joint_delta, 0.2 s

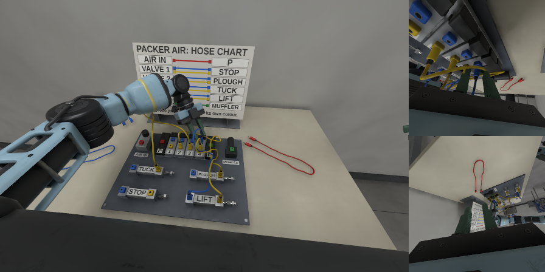R joints 103 84 -71 75 134 -88 -77, 464 -519 251, 26 70 -67, -94 34 0, 25. L joints 103 15 -89 52 121 -89 -101, 549 64 83, -44 -42 -79, 70 -71 -1, 28. Torso joints 435. Base. Head 5 50. Camera 175 7 522, 64 6 -76, 9 -100 0

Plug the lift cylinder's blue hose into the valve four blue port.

L524493515452503452481500 B500500500
